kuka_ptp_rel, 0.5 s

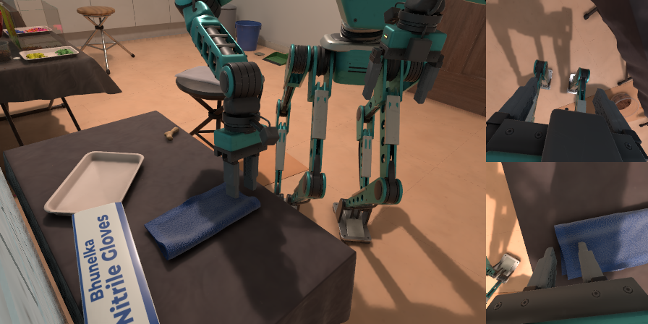R joints 31 46 -52 84 -128 66 -18, 471 -300 35, 18 6 -98, 72 -69 9, 37. L joints 67 15 -83 107 69 -97 90, 347 -9 204, 0 0 -100, 0 -100 0, 94. Torso joints 15. Camera 976 -285 432, -83 -2 -56, -6 100 5

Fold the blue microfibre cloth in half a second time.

R: PTP_REL {A1 -0.57, A2 -1.80, A3 -0.76, A4 -3.96, A5 -0.33, A6 -2.74, A7 -2.07}
L: PTP_REL {A1 0.00, A2 -0.05, A3 0.00, A4 -0.13, A5 0.03, A6 0.00, A7 -0.07}
